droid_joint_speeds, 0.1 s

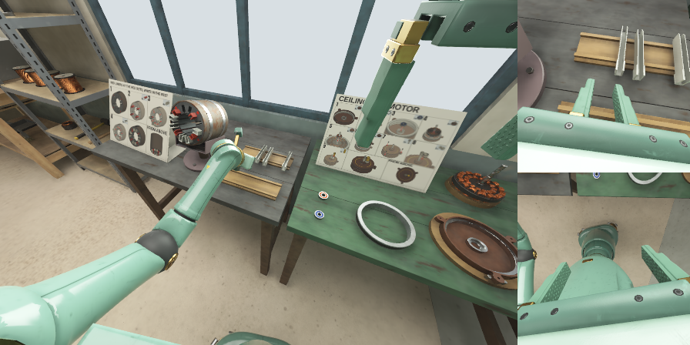R joints 137 35 -80 110 -97 135 -145, 324 -128 437, 0 0 -100, 0 -100 0, 110. L joints 43 7 -22 82 28 -78 27, 683 155 72, 74 -8 -67, -24 -96 -15, 29. Torso joints 311. Base. Camera 157 13 529, 70 12 -70, 16 -99 0

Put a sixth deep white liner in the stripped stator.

[0.00, 0.00, 0.01, 0.00, 0.00, 0.00, 0.01, 0.00, 0.23, -0.14, 0.00, -0.57, 0.12, 0.45, -0.11, 0.73, 0.000, 0.000, 0.000, 0.00]
